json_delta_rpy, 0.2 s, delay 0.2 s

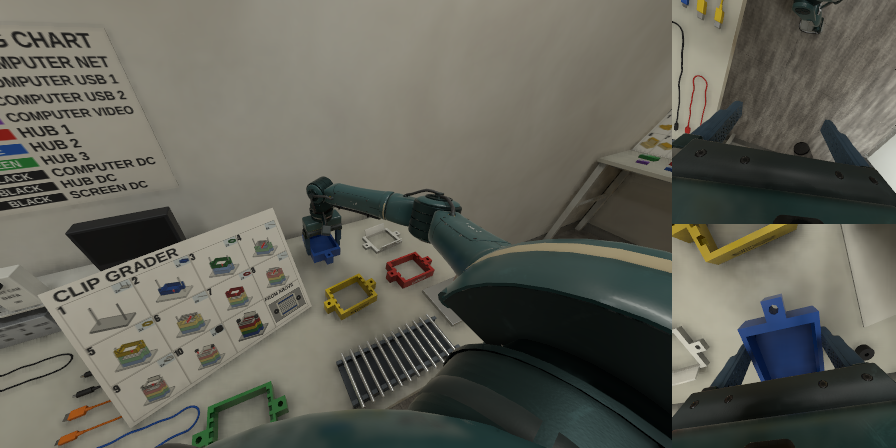R 563 -336 76, 0 0 -100, 20 98 0, 91. L 132 459 227, 0 0 -100, -100 0 0, 110. Base. Head -36 37. Camera 100 -51 581, 64 -47 -61, -59 -81 0

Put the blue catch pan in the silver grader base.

{"right": {"position": {"x": -25.6, "y": -19.4, "z": 27.5}, "rotation": {"roll": 0.0, "pitch": 0.1, "yaw": -7.3}, "grip": 0.68}}
